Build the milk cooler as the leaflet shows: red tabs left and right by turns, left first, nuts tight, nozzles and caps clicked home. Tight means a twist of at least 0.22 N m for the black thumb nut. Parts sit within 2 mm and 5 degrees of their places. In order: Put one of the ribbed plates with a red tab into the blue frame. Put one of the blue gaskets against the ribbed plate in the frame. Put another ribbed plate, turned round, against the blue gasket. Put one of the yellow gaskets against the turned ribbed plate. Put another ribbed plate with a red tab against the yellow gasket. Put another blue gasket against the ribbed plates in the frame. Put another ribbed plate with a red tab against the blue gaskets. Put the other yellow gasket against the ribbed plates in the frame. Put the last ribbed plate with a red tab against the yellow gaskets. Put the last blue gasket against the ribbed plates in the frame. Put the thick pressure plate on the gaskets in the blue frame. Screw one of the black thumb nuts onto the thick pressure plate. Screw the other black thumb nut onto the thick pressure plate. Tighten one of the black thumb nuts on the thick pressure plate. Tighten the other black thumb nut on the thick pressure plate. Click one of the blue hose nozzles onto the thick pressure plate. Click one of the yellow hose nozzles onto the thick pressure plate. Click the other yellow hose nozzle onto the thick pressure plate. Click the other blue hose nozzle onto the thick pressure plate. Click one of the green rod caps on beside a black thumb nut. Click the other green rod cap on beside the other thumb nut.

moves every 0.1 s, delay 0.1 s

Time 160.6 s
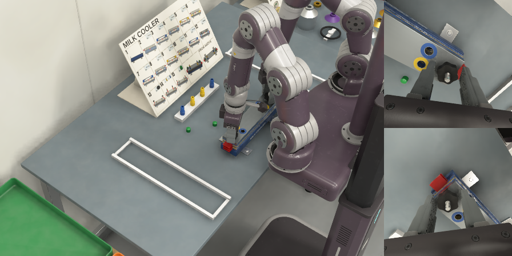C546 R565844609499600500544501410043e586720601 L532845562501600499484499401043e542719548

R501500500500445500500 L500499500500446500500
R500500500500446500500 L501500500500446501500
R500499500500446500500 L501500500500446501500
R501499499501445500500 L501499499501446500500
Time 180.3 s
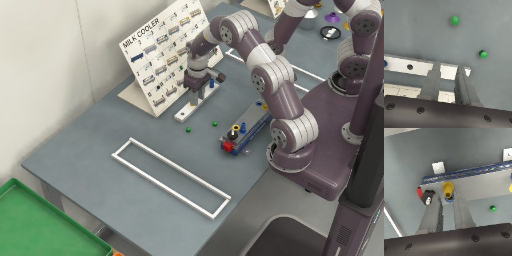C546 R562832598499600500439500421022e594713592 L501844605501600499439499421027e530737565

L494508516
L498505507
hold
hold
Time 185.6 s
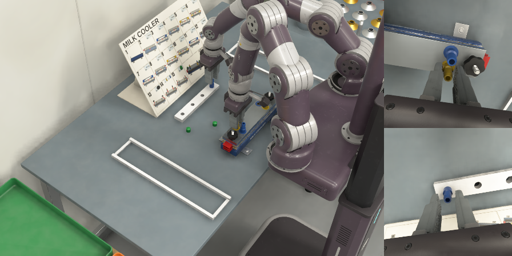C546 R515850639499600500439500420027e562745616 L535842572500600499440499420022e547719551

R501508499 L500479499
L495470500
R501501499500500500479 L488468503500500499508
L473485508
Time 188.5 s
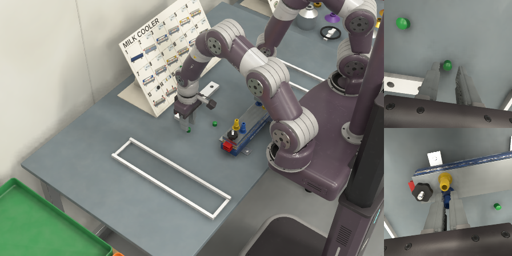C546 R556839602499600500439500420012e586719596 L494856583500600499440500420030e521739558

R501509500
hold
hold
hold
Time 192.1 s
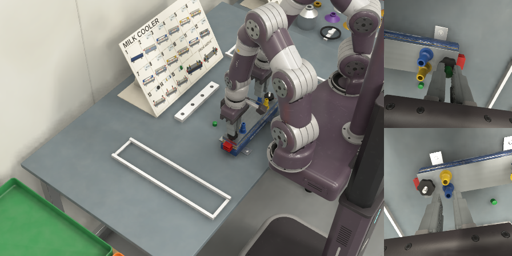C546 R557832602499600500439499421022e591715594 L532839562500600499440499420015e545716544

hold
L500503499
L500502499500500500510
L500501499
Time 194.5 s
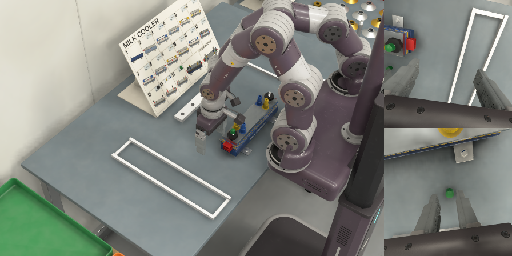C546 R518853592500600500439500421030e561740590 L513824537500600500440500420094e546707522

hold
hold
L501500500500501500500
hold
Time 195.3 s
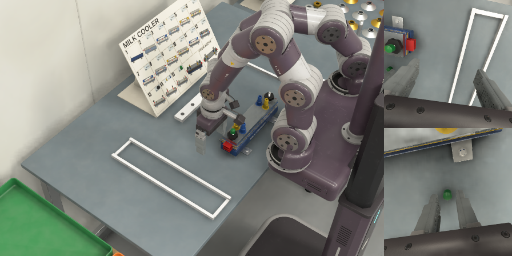C546 R517856592499600500439500420030e559743590 L513824537500600500439500421094e546707522

R501510501
R502506500
hold
hold
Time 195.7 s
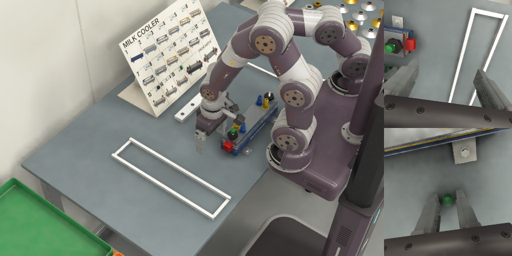C546 R517860592499600500439500420030e558746590 L513824537500600500439500421094e546707522

R501498500500500500477
hold
hold
hold
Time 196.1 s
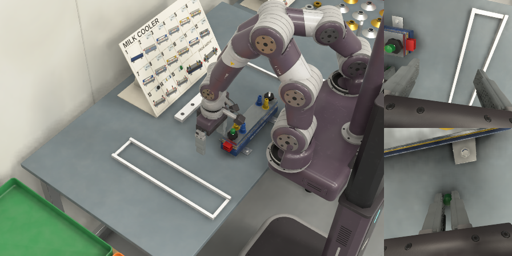C546 R517860592499600500439500420015e558746590 L513824537500600500439500421094e546707522

R501498500
R502490500
R504480501
R514472505
R526468509
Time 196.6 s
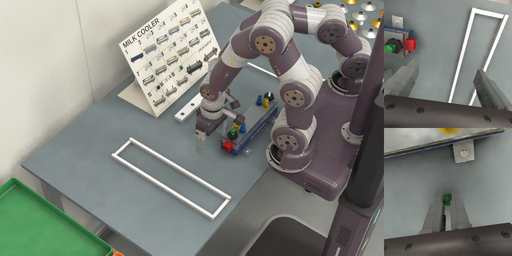C546 R518854592499600500439499420015e559743590 L513824537501600500439500421094e546707522

R536467512 L502498501
R542468514
R545469515
R546471516
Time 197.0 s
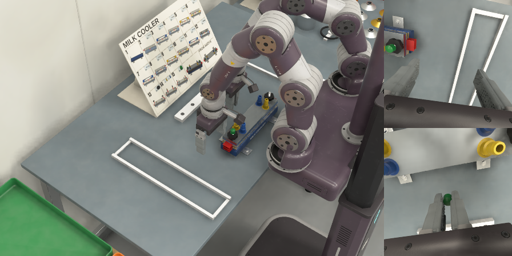C546 R534840598498600500439499420015e572728593 L513824537501600500439500421094e546707522

R548477517
R549484517
R547493516
R542501514
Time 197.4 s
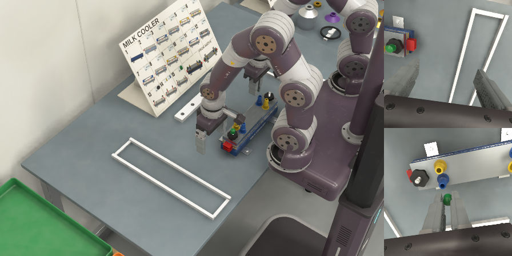C546 R554831605498600500439499420015e589716596 L513824537501600500439500421094e546707522

R530505510
R519506506
R510504503
hold
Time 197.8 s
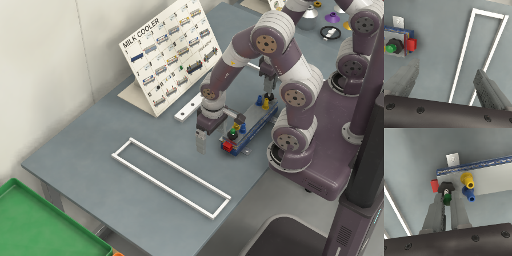C546 R565834609499600500439499420015e595714598 L513824537500600500439500421094e546707522

hold
hold
R500503500
R500508500
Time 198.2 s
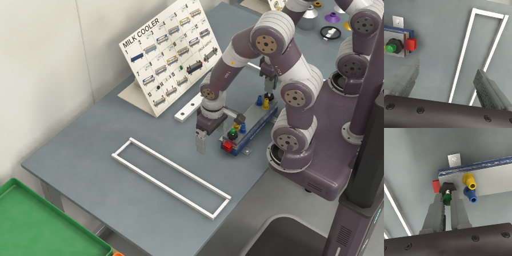C546 R565834609499600500439500420015e595715598 L513824537500600500439500421094e546707522

R500509500
R500508500
R501507499
R501506499
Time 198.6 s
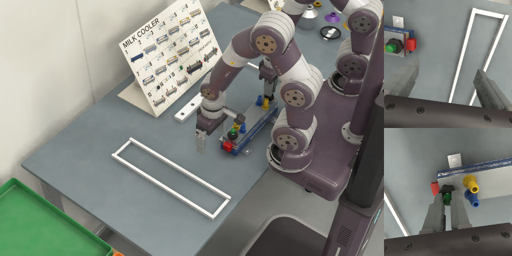C546 R565838609500600500439500420015e592717599 L513824537500600500439500421094e546707522

R500505499
hold
hold
R501503500
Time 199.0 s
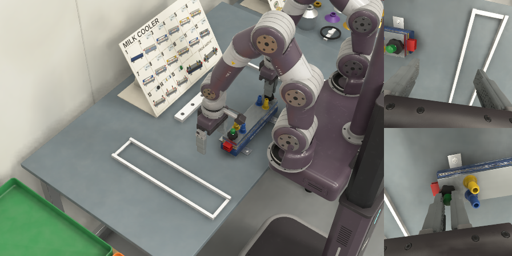C546 R565838609499600501439500420015e591717599 L513824537500600500439500421094e546707522

R501502500500500500510
R501501500
hold
hold
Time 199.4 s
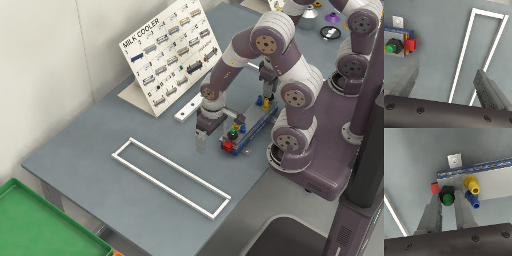C546 R565839609499600500439500420025e591717599 L513824537500600500439500421094e546707522

R501498500
R501490500
R502481501500500500540
R509475510500500500540
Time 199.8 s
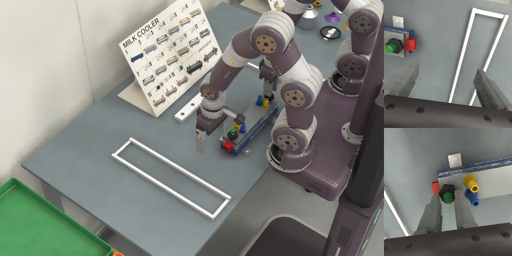C546 R565836609499600500439500420027e592716599 L513824537500600500439500421094e546707522

R517473521500500500540
R525479532500500500529
R530486539
R529490538
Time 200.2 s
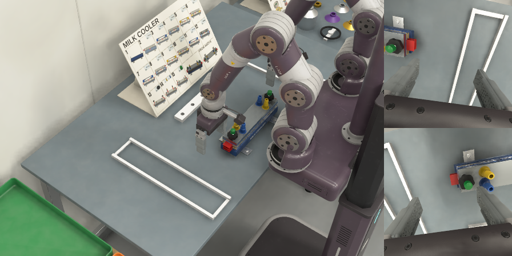C546 R574826620498600500440499420094e604710599 L513824537500600500439500421094e546707522

R526492534501501499500
R520494525
R514496516
R507498508
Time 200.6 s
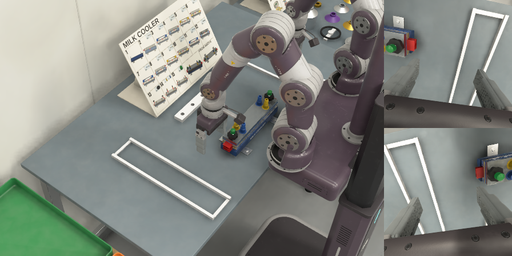C546 R583823633498600500439499421094e610709603 L513824537500600500439500421094e546707522

hold
hold
hold
hold
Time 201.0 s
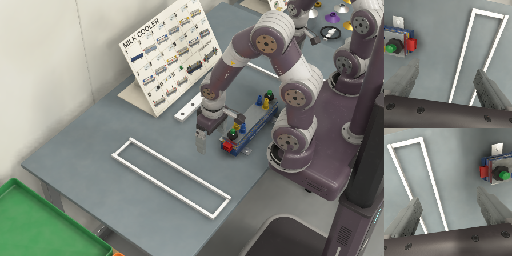C546 R584823634499600501439500421094e611709603 L513824537500600500439500421094e546707522

hold
hold
hold
hold
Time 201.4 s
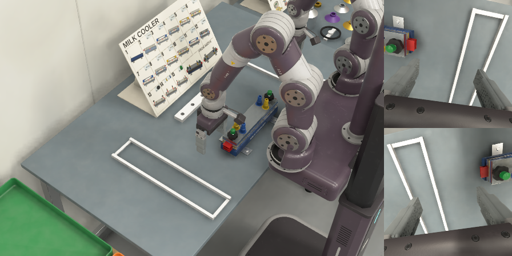C546 R584823634499600501439500421094e611709603 L513824537500600500439500421094e546707522

hold
hold
hold
hold
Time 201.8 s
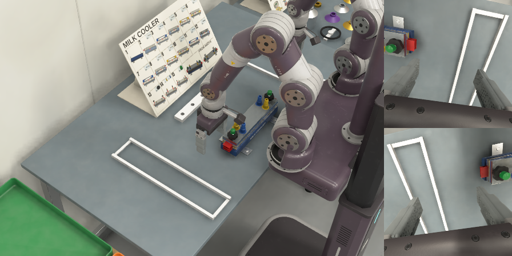C546 R584823634499600501439500421094e611709603 L513824537500600500439500421094e546707522

done
